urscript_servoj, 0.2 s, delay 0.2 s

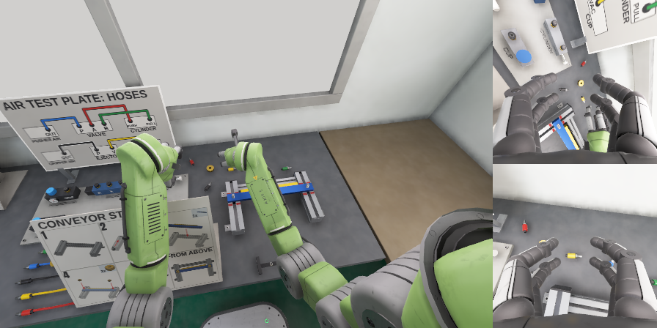R joints -13 2 28 86 151 86 -110, 654 -79 115, 68 9 -72, 14 -99 0, 48, tips 18 -32 147, 18 32 147, -18 32 147, -18 -32 147. L joints -12 -14 58 92 126 127 -59, 558 130 223, 58 2 -82, 76 -38 53, 53, tips 18 35 146, 18 -35 146, -18 -35 147, -18 35 147. Torso joints 726. Base. Camera 108 -16 747, 61 -13 -78, -20 -98 0
servoj([-0.2348, 0.0405, 0.4827, 1.5038, 2.6306, 1.5056, -1.9183]) # right
rq_move(159) # right
set_thumb([0.018, -0.032, 0.147]) # right
set_index([0.018, 0.032, 0.147]) # right
set_middle([-0.018, 0.032, 0.147]) # right
set_ring([-0.018, -0.032, 0.147]) # right
servoj([-0.2178, -0.2495, 1.0205, 1.6070, 2.2031, 2.2163, -1.0295]) # left
rq_move(147) # left
set_thumb([0.018, 0.035, 0.146]) # left
set_index([0.018, -0.035, 0.146]) # left
set_middle([-0.018, -0.035, 0.147]) # left
set_ring([-0.018, 0.035, 0.147]) # left
set_torso([0.726])
set_base([0.000, 0.000, 0.0000])

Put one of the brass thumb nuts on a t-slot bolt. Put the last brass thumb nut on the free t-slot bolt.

servoj([-0.3607, 0.2799, 0.3785, 1.2342, 2.6282, 1.3989, -1.8046]) # right
rq_move(158) # right
servoj([0.0598, -0.2703, 1.0690, 1.5757, 2.3593, 2.1432, -1.3656]) # left
rq_move(145) # left
set_thumb([0.018, 0.036, 0.146]) # left
set_middle([-0.018, -0.036, 0.147]) # left
set_ring([-0.018, 0.036, 0.147]) # left
set_torso([0.724])
set_base([0.000, 0.000, 0.0002])
